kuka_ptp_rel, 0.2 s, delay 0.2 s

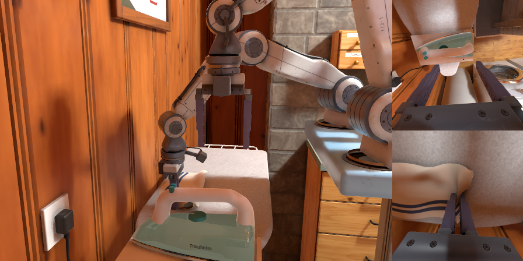R joints -24 60 80 -7 41 31, 750 3 893, 0 -9 -100, 3 100 -9, 7. L joints 9 5 121 0 55 81, 590 235 1146, -2 0 -100, -100 0 2, 80. Torso joints 807. Camera 527 915 1319, 17 -96 -21, -98 -17 0

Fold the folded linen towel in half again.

R: GRIP(8.0)
